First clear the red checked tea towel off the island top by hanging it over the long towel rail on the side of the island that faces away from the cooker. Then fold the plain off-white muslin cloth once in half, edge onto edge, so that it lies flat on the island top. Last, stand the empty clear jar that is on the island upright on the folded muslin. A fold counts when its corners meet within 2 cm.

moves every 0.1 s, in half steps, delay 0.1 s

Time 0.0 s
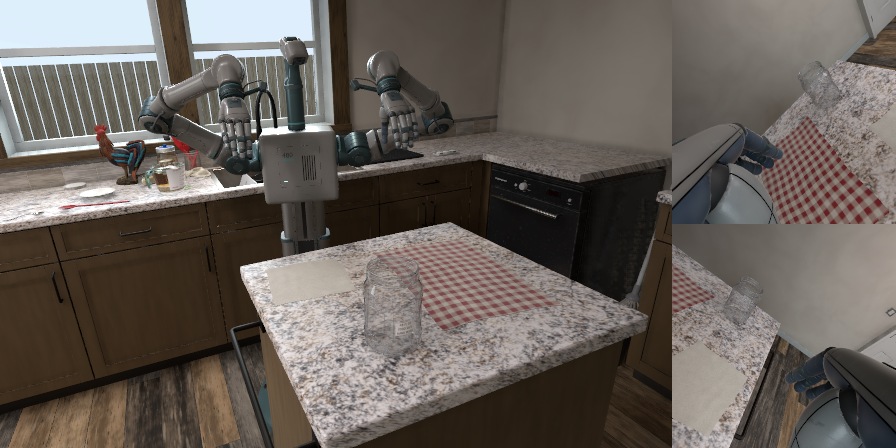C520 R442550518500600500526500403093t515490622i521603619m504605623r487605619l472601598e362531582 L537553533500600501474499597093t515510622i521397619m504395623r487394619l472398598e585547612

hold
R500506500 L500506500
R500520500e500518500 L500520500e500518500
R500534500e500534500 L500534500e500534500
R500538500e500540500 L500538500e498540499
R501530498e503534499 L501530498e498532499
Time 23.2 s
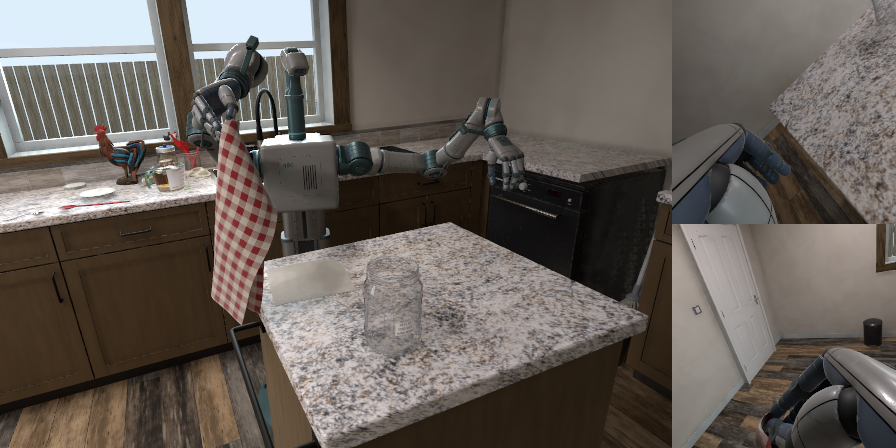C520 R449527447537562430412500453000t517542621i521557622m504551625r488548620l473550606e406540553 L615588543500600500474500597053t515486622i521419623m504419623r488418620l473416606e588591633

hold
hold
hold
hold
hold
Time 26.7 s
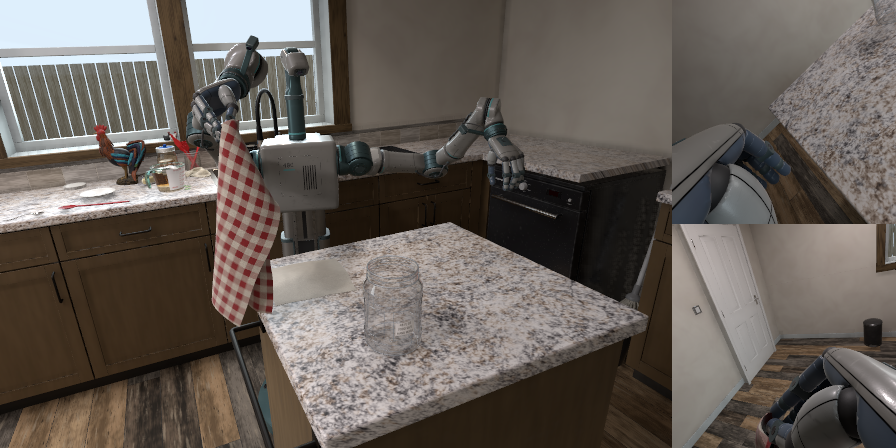C520 R449527447537562430412500453000t517542621i521557622m504551625r488548620l473550606e406540553 L615588543500600500474500597053t515486622i521419623m504419623r488418620l473416606e588591633

hold
hold
hold
hold
hold
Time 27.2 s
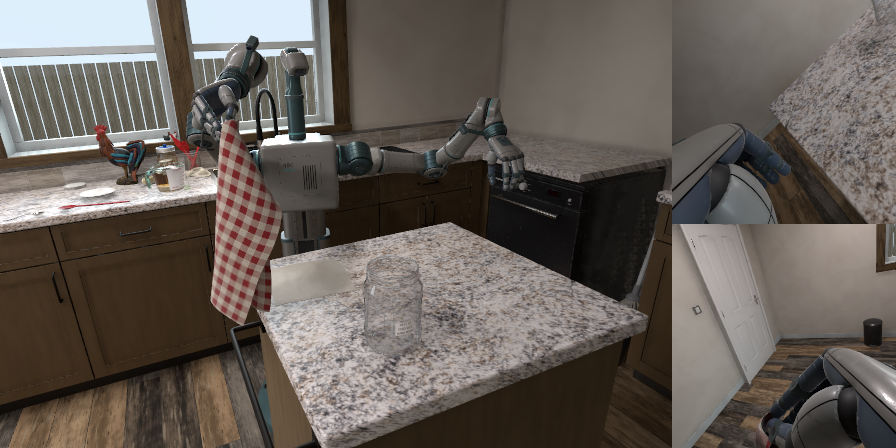C520 R449527447537562430412500453000t517542621i521557622m504551625r488548620l473550606e406540553 L615588543500600500474500597053t515486622i521419623m504419623r488418620l473416606e588591633

hold
hold
hold
hold
hold
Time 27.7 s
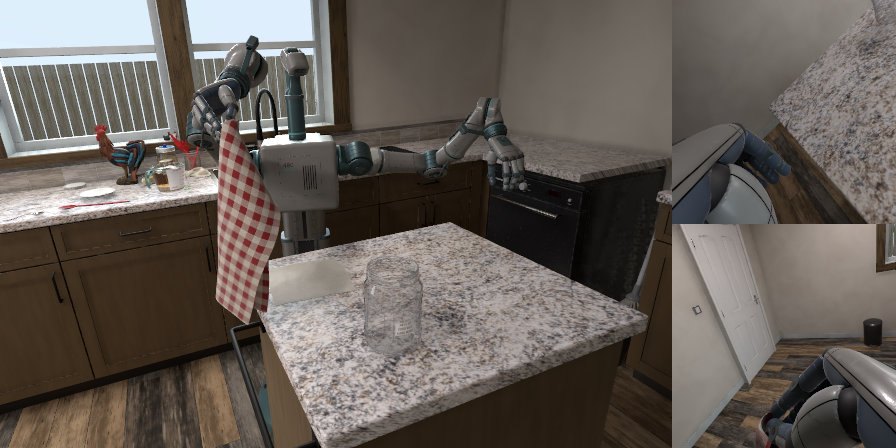C520 R449527447537562430412500453000t517542621i521557622m504551625r488548620l473550606e406540553 L615588543500600500474500597053t515486622i521419623m504419623r488418620l473416606e588591633

hold
hold
hold
hold
hold
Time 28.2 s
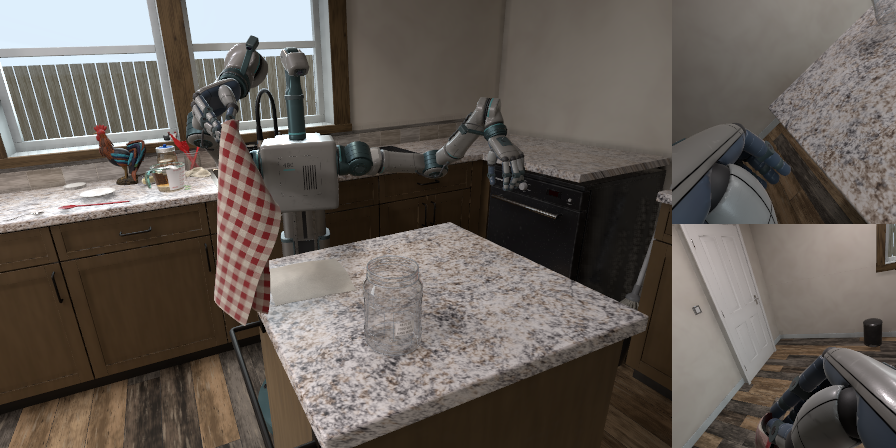C520 R449527447537562430412500453000t517542621i521557622m504551625r488548620l473550606e406540553 L615588543500600500474500597053t515486622i521419623m504419623r488418620l473416606e588591633

hold
hold
hold
hold
hold
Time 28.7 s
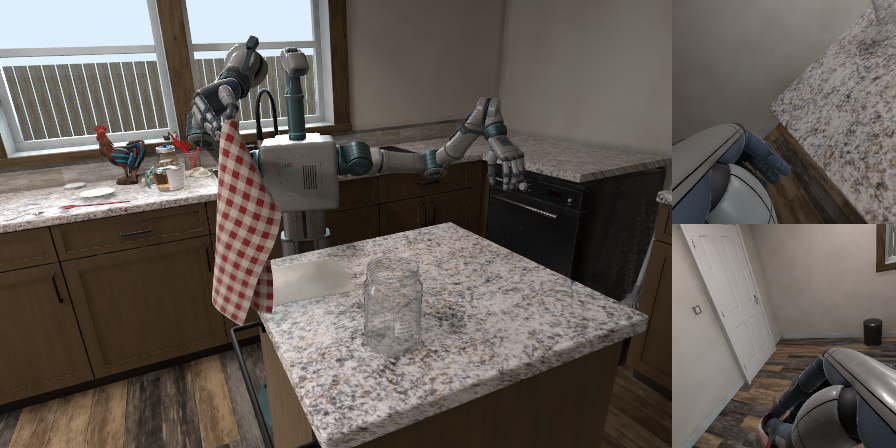C520 R449527447537562430412500453000t517542621i521557622m504551625r488548620l473550606e406540553 L615588543500600500474500597053t515486622i521419623m504419623r488418620l473416606e588591633

hold
hold
hold
hold
hold
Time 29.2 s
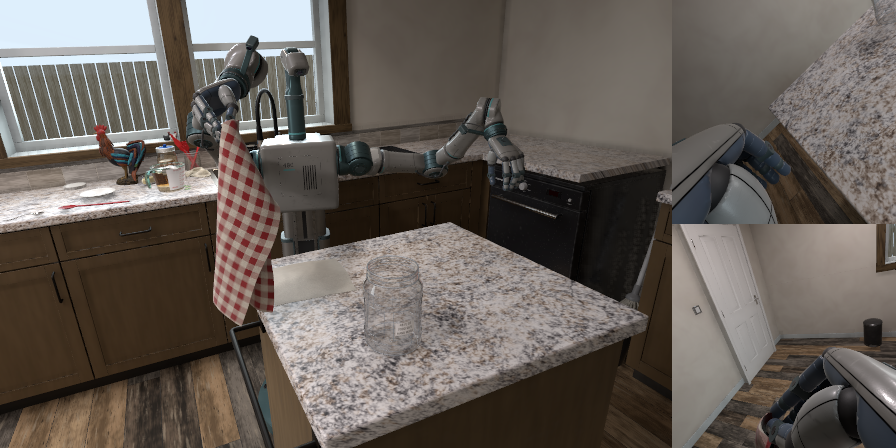C520 R449527447537562430412500453000t517542621i521557622m504551625r488548620l473550606e406540553 L615588543500600500474500597053t515486622i521419623m504419623r488418620l473416606e588591633

L484502495500508500500
L464504488497514501500
L444504480494522501500
L428506474492528502500
L419508470491532503500e498516496
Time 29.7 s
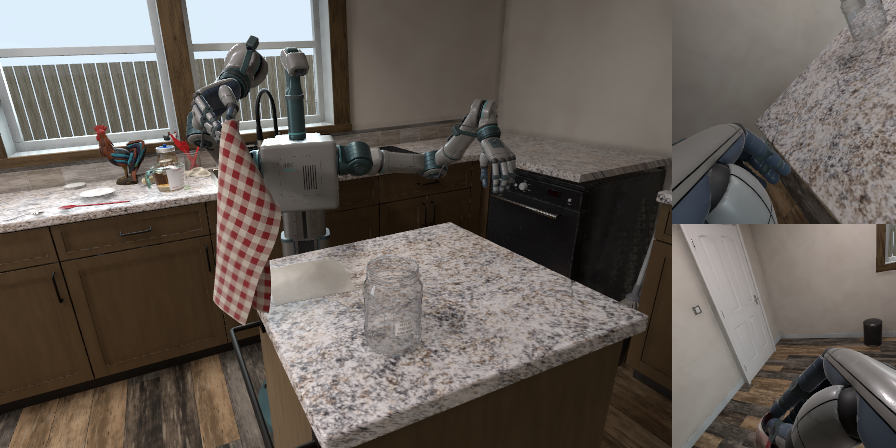C520 R449527447537562430412500453000t517542621i521557622m504551625r488548620l473550606e406540553 L606589539499600497487503599053t515486622i521419623m504419623r488418620l473416606e588591633

L414508470491534503500e499510494
L414508470491534503500
L414510470491534503500
L413508469491536503500
L413508469491536503500
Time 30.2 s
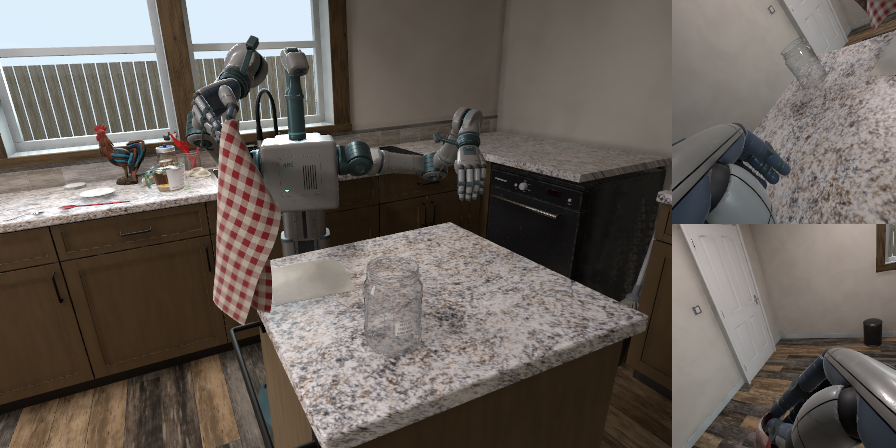C520 R449527448537562430412500453000t517542621i521557622m504551625r488548620l473550606e405539553 L583591530495599489519512598053t515486622i521419623m504419623r488418620l473416606e588593632

L416510468491534503500
L416510468491534503500
L414508470491534503500
L413508469491534503500
L417508469491532503500
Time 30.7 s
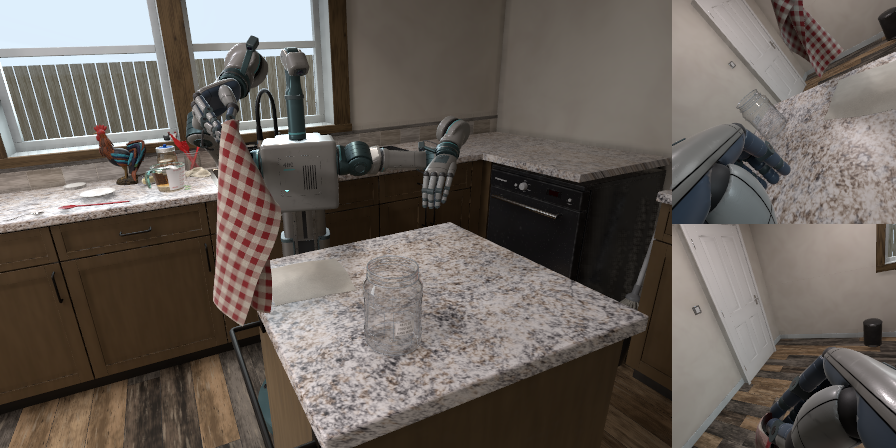C520 R449527447537562430412500453000t517542621i521557622m504551625r488548620l473550606e405539553 L559594522488598484549520585053t515486622i521419623m504419623r488418620l473416606e589587627

L425508472491530503500
L442506479492524502500
L462504485494516501500
L481502492498508503500
hold
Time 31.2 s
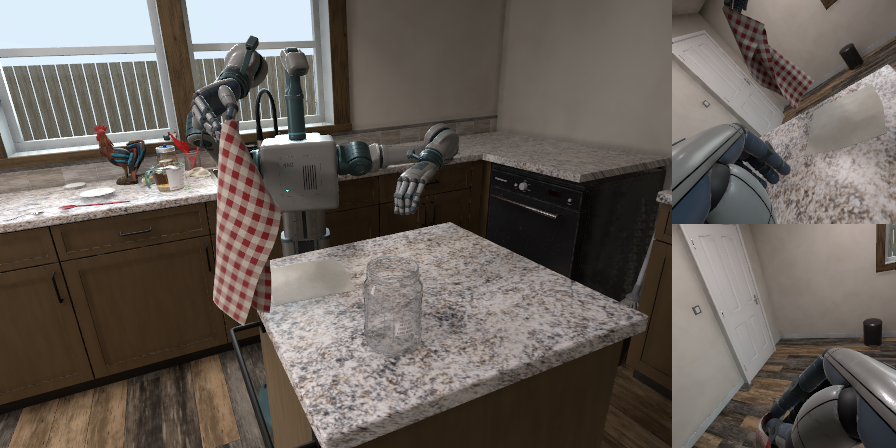C520 R449527447537562430412500453000t517542621i521557622m504551625r488548620l473550606e405539553 L543595515483597481566525571053t515486622i521419623m504419623r488418620l473416606e590577621

hold
hold
hold
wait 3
Re503506495
Re504514491
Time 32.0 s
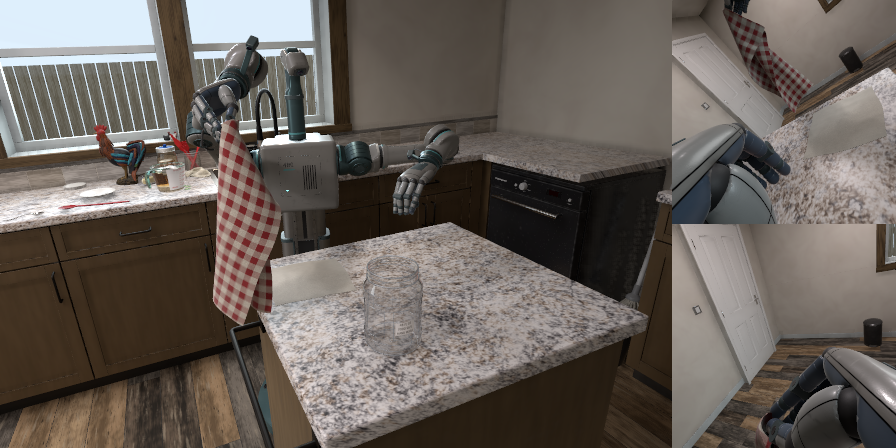C520 R449527447537562430412500453000t517542621i521557622m504551625r488548620l473550606e405539553 L543595515482597481566526571053t515486622i521419623m504419623r488418620l473416606e590577620

Re503520485
Re504522483
Re505522484
R497504501500504500500
R492506502500510500500
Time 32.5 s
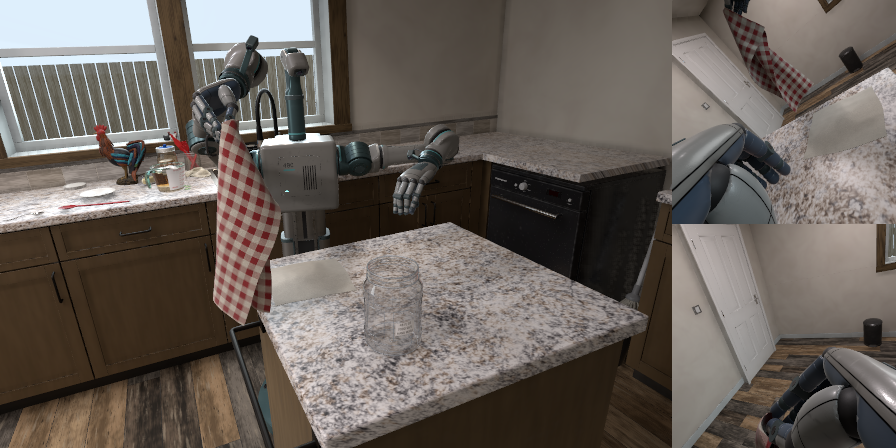C520 R449526447537562431412500453000t517542621i521557622m504551625r488548620l473550606e406545550 L543595515482597481566526571053t515486622i521419623m504419623r488418620l473416606e590577620

R483512501500518500500
R474518502500526500500
R473528501500530500500e507512493
R476538501500530500500
R483546501500528500500
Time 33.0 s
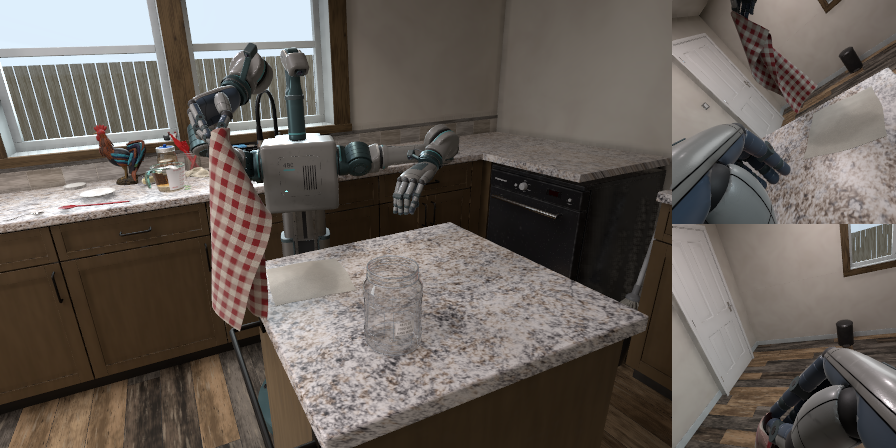C520 R443531448524561425405500470000t517542621i521557622m504551625r488548620l473550606e407546549 L543595515482597481566526571053t515486622i521419623m504419623r488418620l473416606e590577620

R494550501499522502500e504530486
R505548503499514502500e513568470
R508544503500512500500e530596465
R504542501500512500500e539588473
R508540503499510502500e540578483
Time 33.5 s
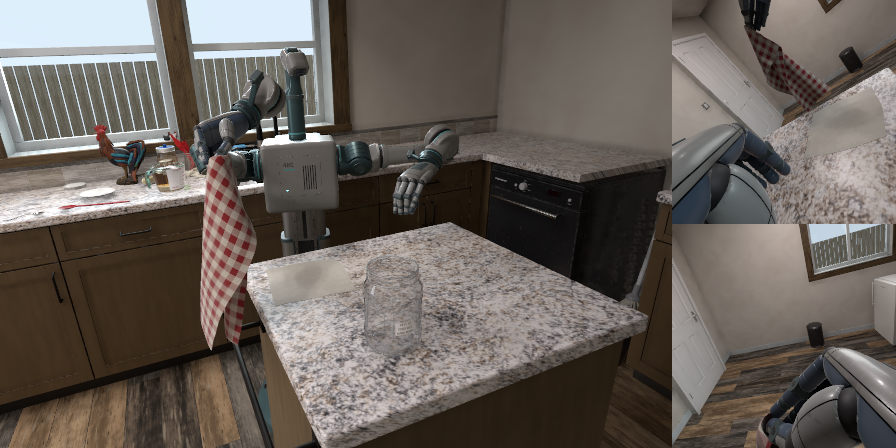C520 R441543448510561421401500488000t517542621i521557622m504551625r488548620l473550606e411560543 L543595515482597481566526571053t515486622i521419623m504419623r488418620l473416606e590577620

R522532510499508502500e549566492
R535528516500506500500e553550497
R544520517500504500500e551536503
R546514518e545524504
R546510518e545522508
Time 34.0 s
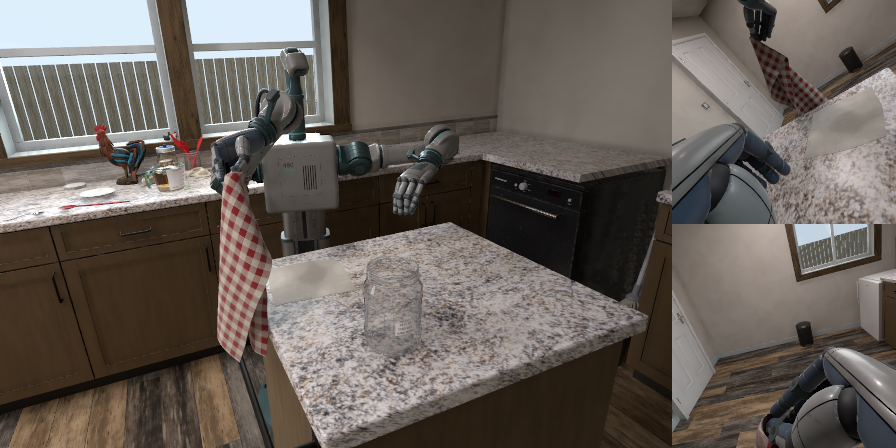C520 R448551451505560420400500494000t517542621i521557622m504551625r488548620l473550606e424576541 L543595515482597481566526571053t515486622i521419623m504419623r488418620l473416606e590577620

R541510518e545520508
R539510514e538516508
R531504508499500502500
R517502504
hold
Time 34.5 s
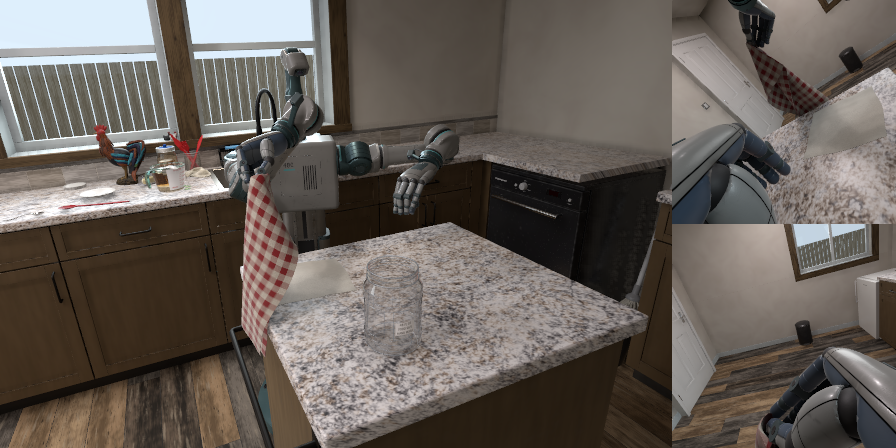C520 R458554455504560420400500495000t517542621i521557622m504551625r488548620l473550606e434580543 L543595515482597481566526571053t515486622i521419623m504419623r488418620l473416606e590577620

hold
hold
hold
hold
hold
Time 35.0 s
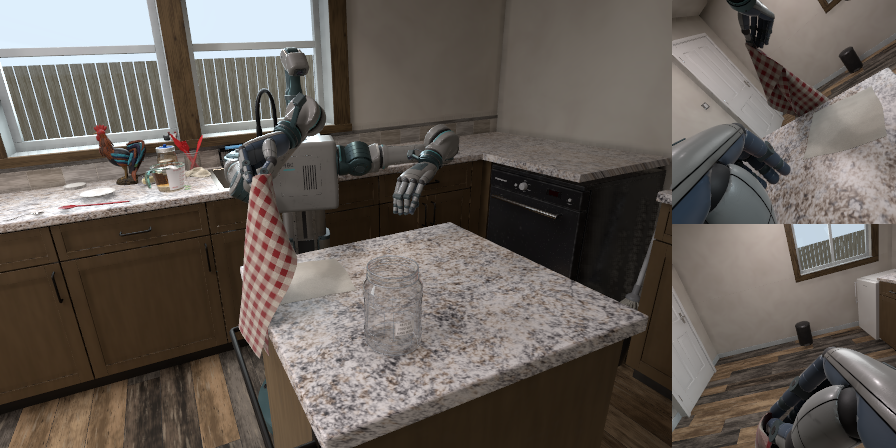C520 R459554455504560420400499495000t517542621i521557622m504551625r488548620l473550606e434580543 L543595515482597481566526571053t515486622i521419623m504419623r488418620l473416606e590577620

hold
hold
hold
hold
hold
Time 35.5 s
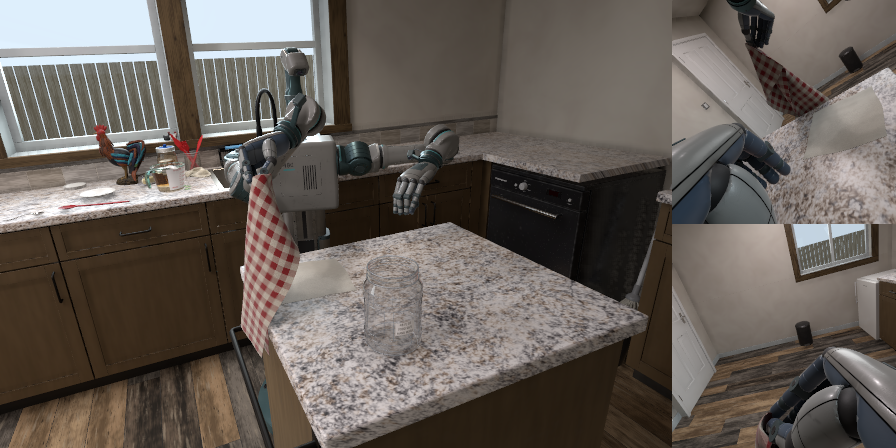C520 R459554455504560420400500495000t517542621i521557622m504551625r488548620l473550606e434580543 L543595515482597481566526571053t515486622i521419623m504419623r488418620l473416606e590577620

hold
hold
hold
hold
hold
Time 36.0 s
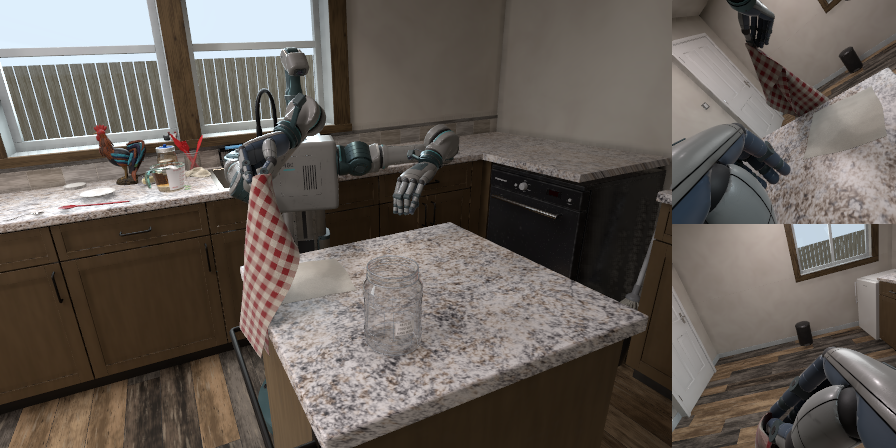C520 R459554455504560420400500495000t517542621i521557622m504551625r488548620l473550606e434580543 L543595515482597481566526571053t515486622i521419623m504419623r488418620l473416606e590577620

hold
hold
hold
hold
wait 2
R509514504500496500500
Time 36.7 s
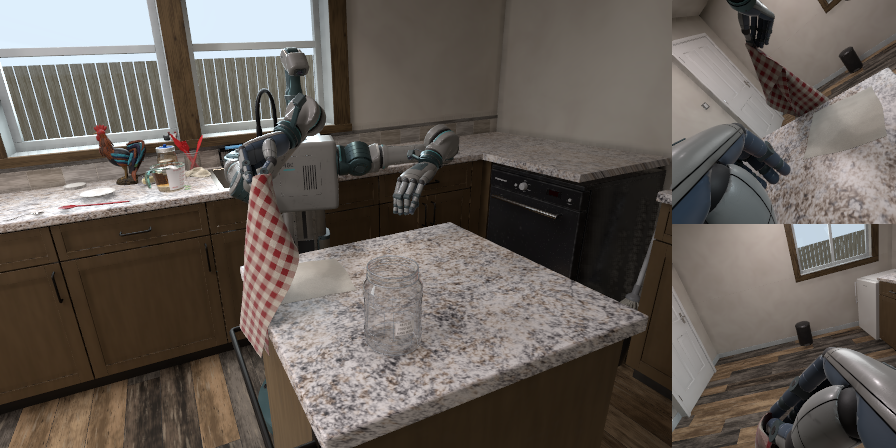C520 R459554455504560420400500495000t517542621i521557622m504551625r488548620l473550606e434580543 L543595515482597481566526571053t515486622i521419623m504419623r488418620l473416606e590577620

R516528508501492498500
R516538505501490498500
R513544502502490501500
R508548498502492501500
R503550495503492499500
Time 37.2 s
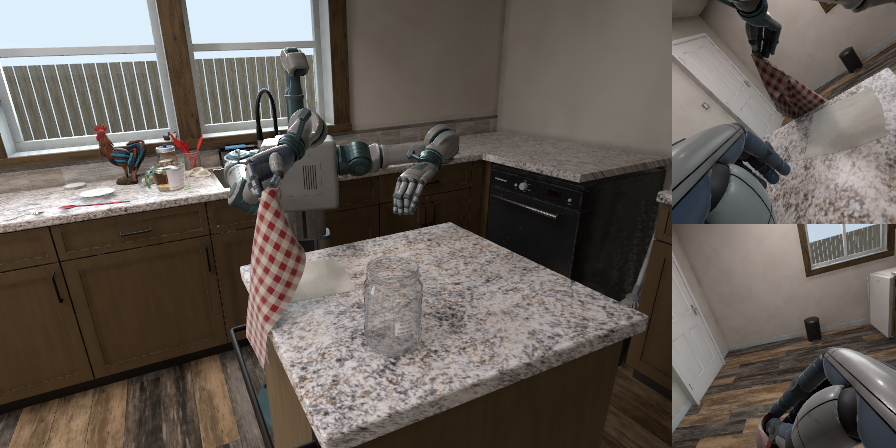C520 R463563457510561421401500487000t517542621i521557622m504551625r488548620l473550606e432588543 L543595515482597481566526571053t515486622i521419623m504419623r488418620l473416606e590577620

R498548492504490501500e466524497
R497548491506488502500e457516496
R491548489509484501500
R492546487509482501500
R493538488507484500500
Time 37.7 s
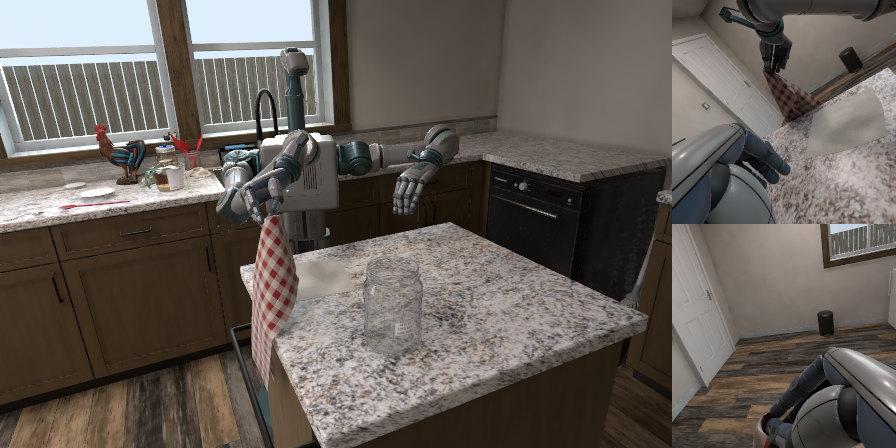C520 R462576454518565426403500476000t517543621i521557622m504551625r488548620l473550606e424594542 L543595515482597481566526571053t515486622i521419623m504419623r488418620l473416606e590577620

R494526491504490501500
R496514495503494499500e481502500
Re488498499
hold
hold
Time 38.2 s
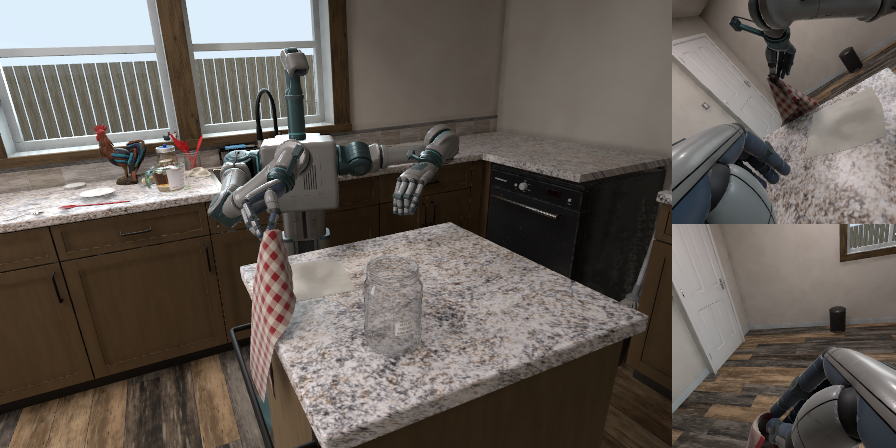C520 R461581453523567429405500469000t517543621i521557622m504551625r488548620l473550606e417596542 L543595515482597481566526571053t515486622i521419623m504419623r488418620l473416606e590577620

R500500500
hold
hold
hold
hold
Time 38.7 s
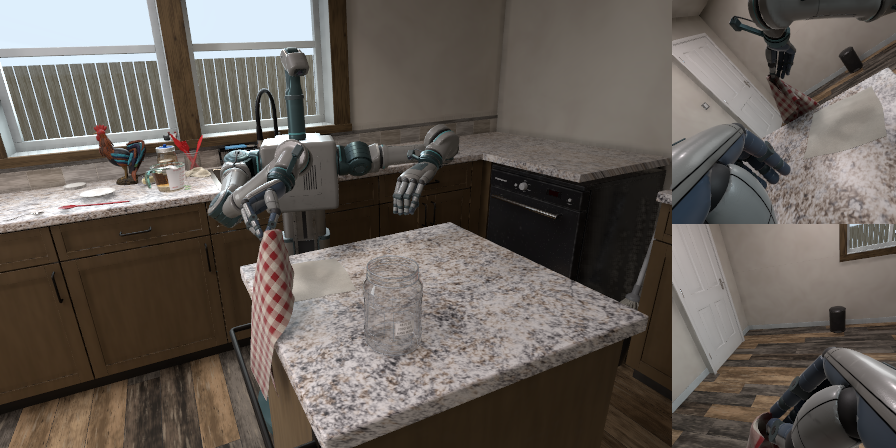C520 R461581453523567429405500469000t517543621i521557622m504551625r488548620l473550606e417596542 L543595515482597481566526571053t515486622i521419623m504419623r488418620l473416606e590577620

hold
hold
hold
hold
hold
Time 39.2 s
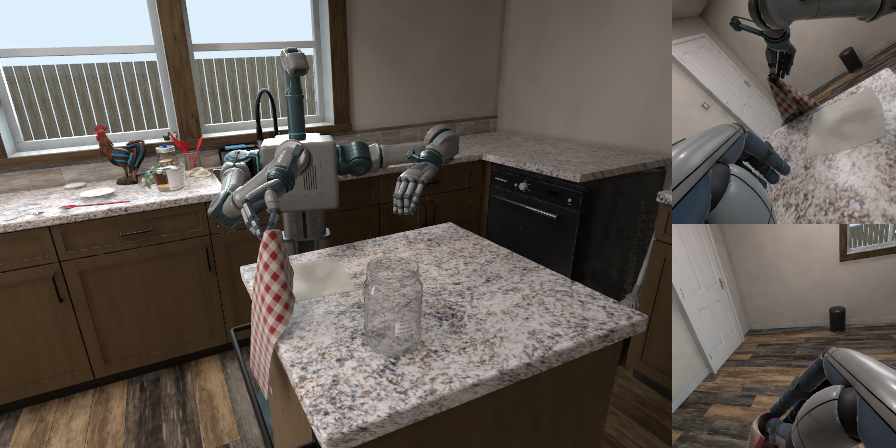C520 R461581453523567429405500469000t517543621i521557622m504551625r488548620l473550606e418596542 L543595515482597481566526571053t515486622i521419623m504419623r488418620l473416606e590577620

hold
hold
hold
hold
hold
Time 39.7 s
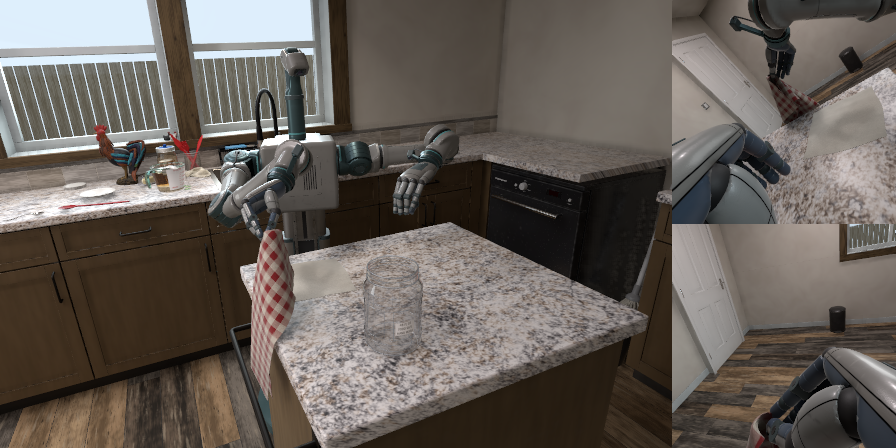C520 R461581453523567429405500469000t517543621i521557622m504551625r488548620l473550606e418596542 L543595515482597481566526571053t515486622i521419623m504419623r488418620l473416606e590577620

hold
hold
hold
hold
hold
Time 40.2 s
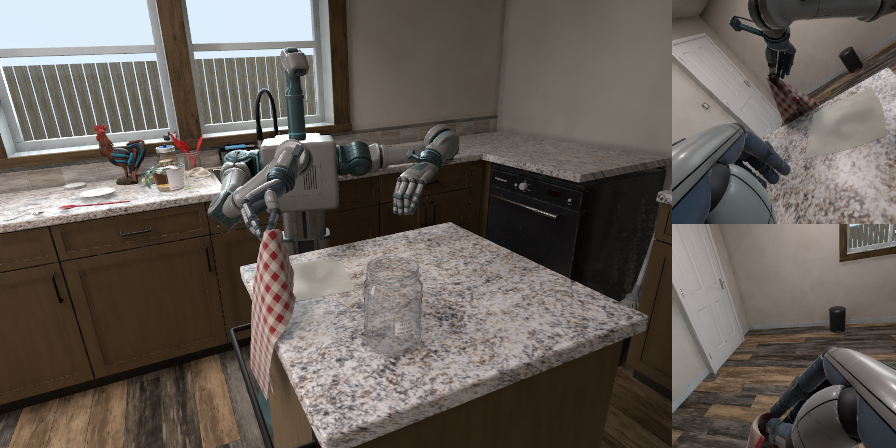C520 R461581453523567429405500469000t517543621i521557622m504551625r488548620l473550606e418596542 L543595515482597481566526571053t515486622i521419623m504419623r488418620l473416606e590577620

hold
hold
hold
hold
hold
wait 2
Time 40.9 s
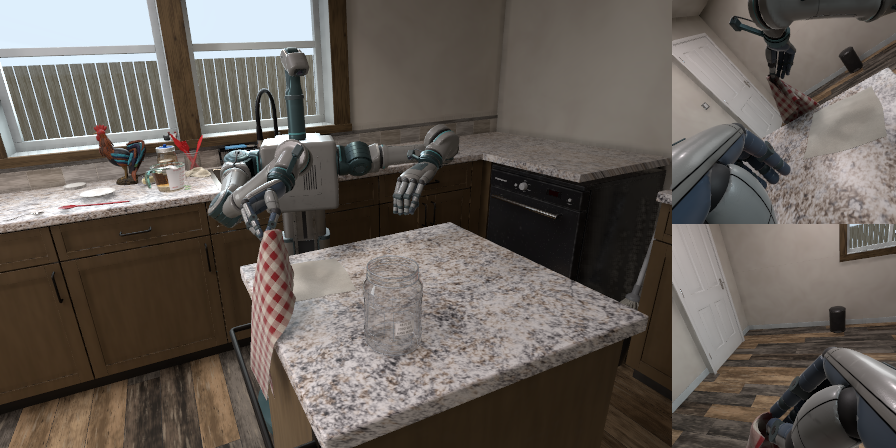C520 R461581453523567429405500469000t517543621i521557622m504551625r488548620l473550606e418596542 L543595515482597481566526571053t515486622i521419623m504419623r488418620l473416606e590577620

hold
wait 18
R495512497503494502500
R488528492507488504500
R480548487511482505500
R475564483516476505500e442506505
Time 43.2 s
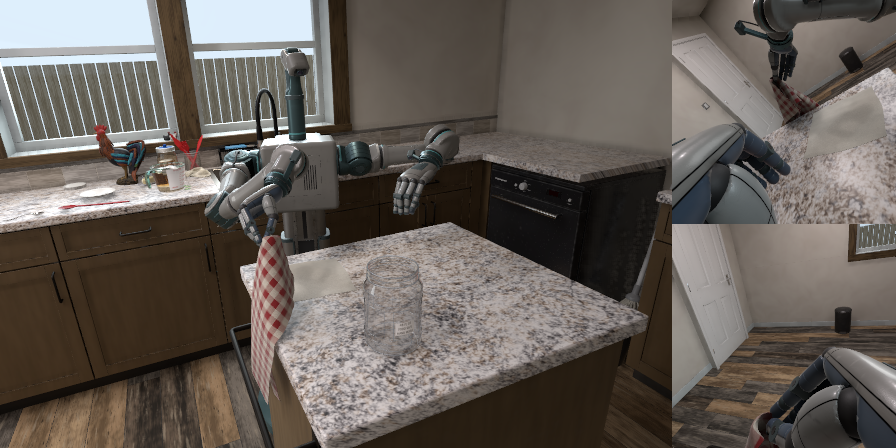C520 R460586452526570433407499463000t517543621i521557622m504551625r488548620l473550606e415597542 L543595515482596481566526571053t515486622i521419623m504419623r488418620l473416606e590577620

R471576483517472507500e435506507
R469582485516474508500e443510510
R469586485516476508500e445504511
R469582485514478507500
R463574483512478508500
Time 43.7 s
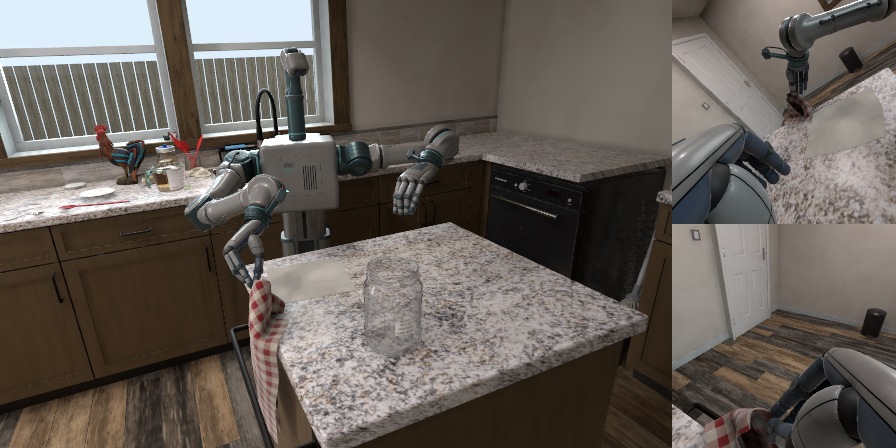C520 R452608447534581452418499443000t517543621i521557622m504551625r488548620l473550606e400599544 L543595515482596481566526571053t515486622i521419623m504419623r488418620l473416606e590577620

R456566483512478508500
R444554480510478507500
R437542475508480506500e470506513
R429526472507482504500
R422518473504482505500
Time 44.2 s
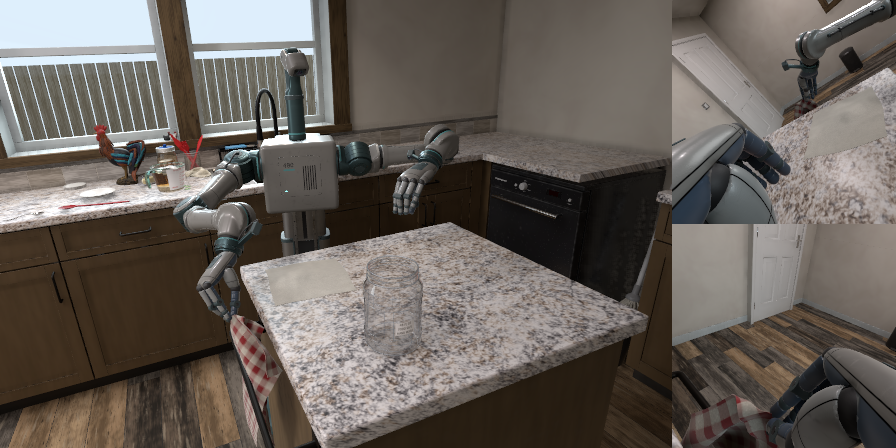C520 R439623442536587466431500427000t517543621i521557622m504551625r488548620l473550606e390600547 L543595515482597481566526571053t515486622i521419623m504419623r488418620l473416606e590577620

R421522474502482504500
R426532477502484501500e477504513
R431542481500484500500e481510511
R439552484500484500500e479500510
R449556486500486500500
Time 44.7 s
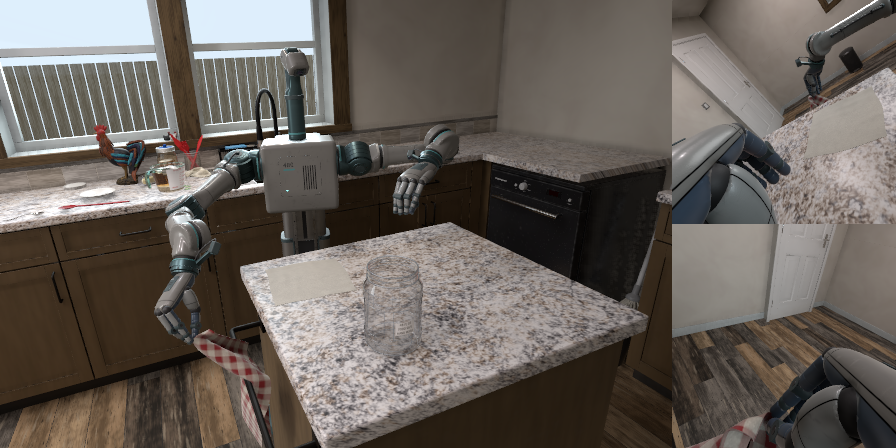C520 R419633435539588474444500417000t517543621i521557622m504551625r488548620l473550606e383600550 L543596515482597481566526571053t515486622i521419623m504419623r488418620l473416606e590577620

R459556490500490500500
R470552495500492500500
R481538497497494501500
R491520499
R497506501500500500500
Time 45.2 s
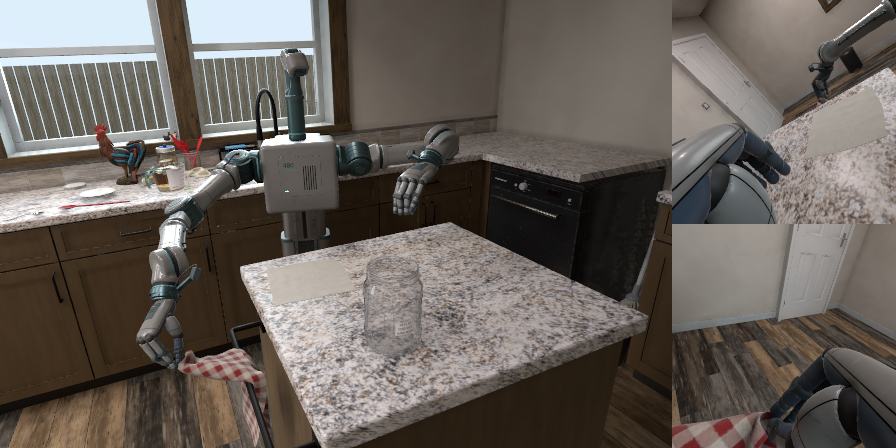C520 R410645433541588477451500413000t517543621i521557622m504551625r488548620l473550606e382602551 L543595515482597481566526571053t515486622i521419623m504419623r488418620l473416606e590577620

hold
hold
hold
hold
hold
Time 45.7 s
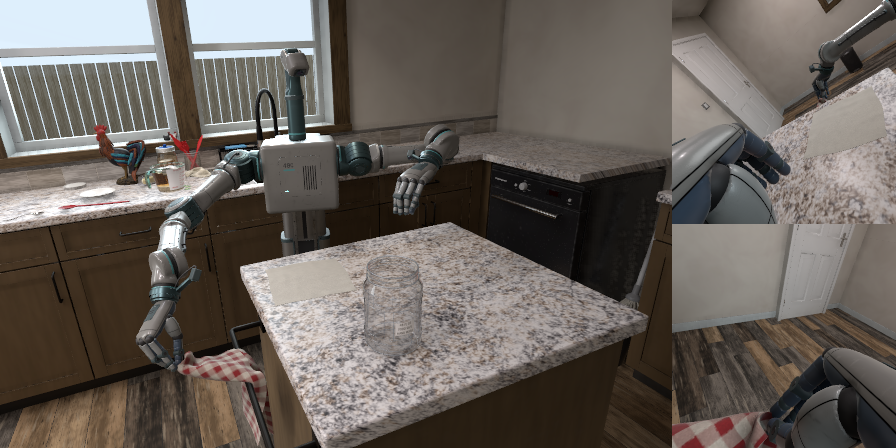C520 R410645433541588477451500413000t517543621i521557622m504551625r488548620l473550606e382602551 L543595515482597481566526571053t515486622i521419623m504419623r488418620l473416606e590577620

hold
hold
hold
hold
hold
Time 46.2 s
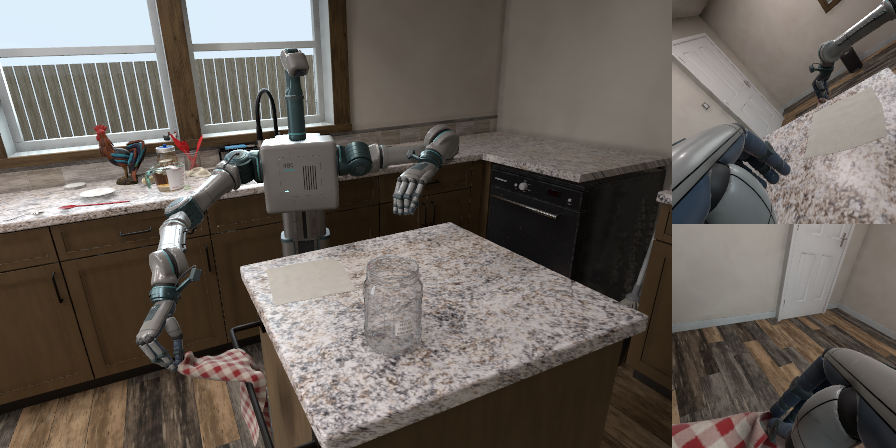C520 R410645433541588477451500413000t517543621i521557622m504551625r488548620l473550606e382602551 L543595515482597481566526571053t515486622i521419623m504419623r488418620l473416606e590577620

hold
hold
hold
hold
hold
R492516497500498500500
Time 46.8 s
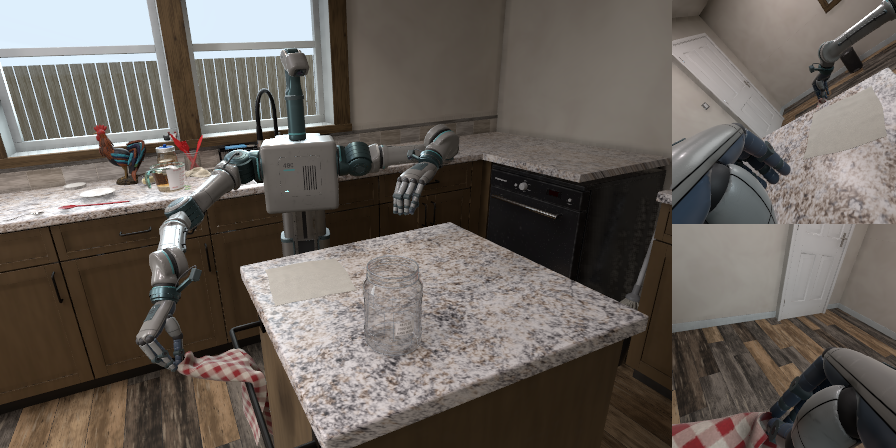C520 R410645433541588477451500413000t517543621i521557622m504551625r488548620l473550606e382602551 L543595515482597481566526571053t515486622i521419623m504419623r488418620l473416606e590577620

R484534495
R482546495500498500500
R482550498500498500500
R488552499500498500500
R496550502500498500500e520520499
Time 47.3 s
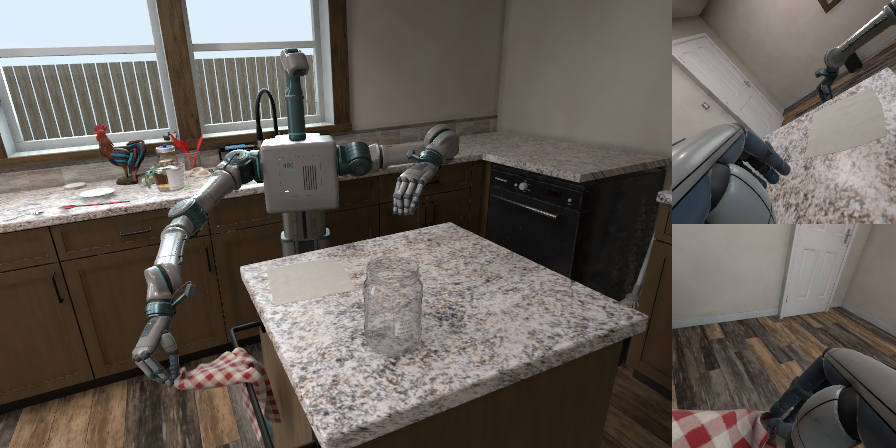C520 R407656432542588478453500412000t517543621i521557622m504551625r488548620l473550606e384604550 L543595515482597481566526571053t515486622i521419623m504419623r488418620l473416606e590577620

R501544503500498500500
R501536503499498502500
R499520502
R500506500
hold
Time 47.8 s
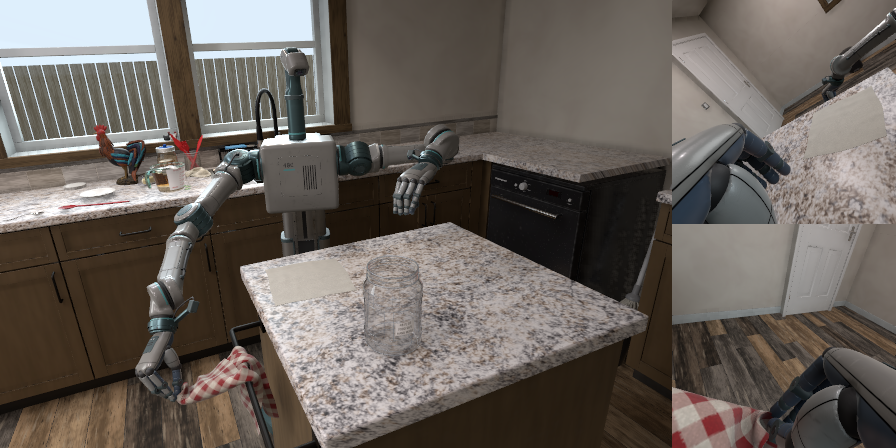C520 R406665432542588479454500411000t517543621i521557622m504551625r488548620l473550606e388607550 L543595515482597481566526571053t515486622i521419623m504419623r488418620l473416606e590577620

hold
hold
R500500500
hold
hold
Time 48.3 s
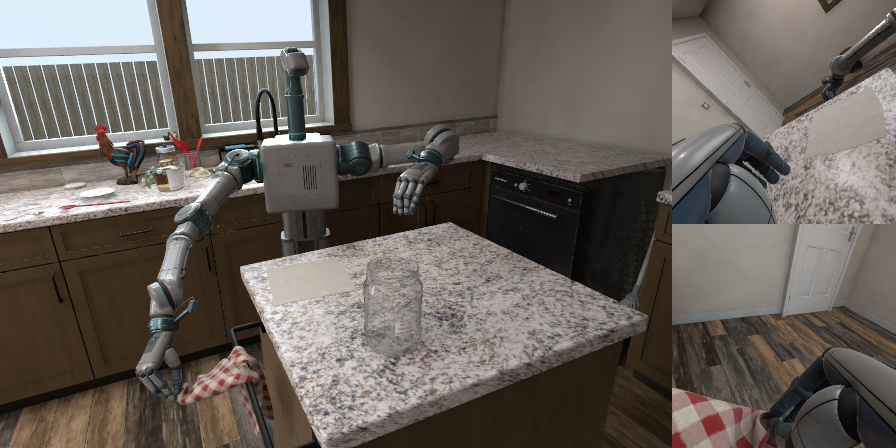C520 R407665432542588478454500411000t517543621i521557622m504551625r488548620l473550606e388607550 L543595515482597481566526571053t515486622i521419623m504419623r488418620l473416606e590577620

hold
hold
hold
hold
hold
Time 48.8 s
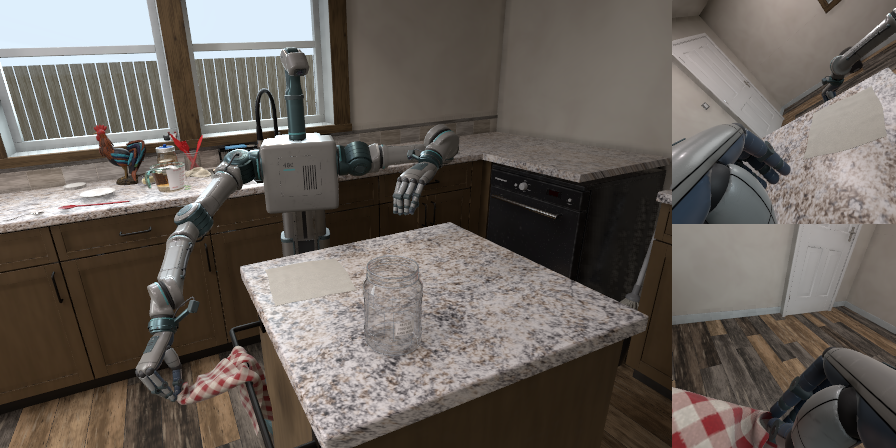C520 R407665432542588478454500411000t517543621i521557622m504551625r488548620l473550606e388607550 L543595515482597481566526571053t515486622i521419623m504419623r488418620l473416606e590577620

hold
hold
hold
hold
Rt500507496i500499499m500498497r499506501l499504501
Rt499493500i500507501m500509500r499515501l498513502
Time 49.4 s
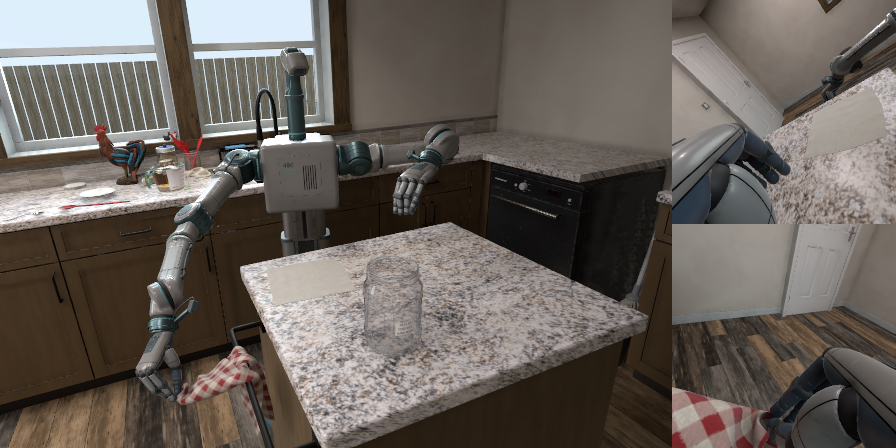C520 R407665432542588478454500411000t517543621i521557622m504551625r488548620l473550606e388607550 L543595515482597481566526571053t515486622i521419623m504419623r488418620l473416606e590577620

Rt498482500i500513501m500517499r499522500l500521502
Rt498480501i500513501m500520499l500515501
Rm500513499r501510499
Rt500494501r501505499l501506500
Rr501502499
